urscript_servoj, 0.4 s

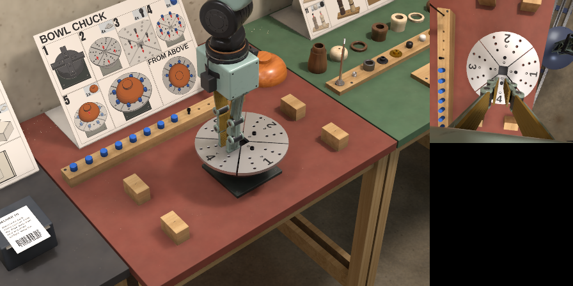R joints -35 36 118 0 26 -63, 570 383 120, 0 0 -100, -99 -15 0, 16. Torso joints 155. Camera -531 977 1192, 67 -34 -65, -47 -88 -3
servoj([-0.6182, 0.6282, 2.0651, -0.0062, 0.4485, -1.0982])
rq_move(232)
set_torso([0.155])

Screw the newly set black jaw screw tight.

servoj([-0.6181, 0.6284, 2.0640, -0.0058, 0.4480, -1.7697])
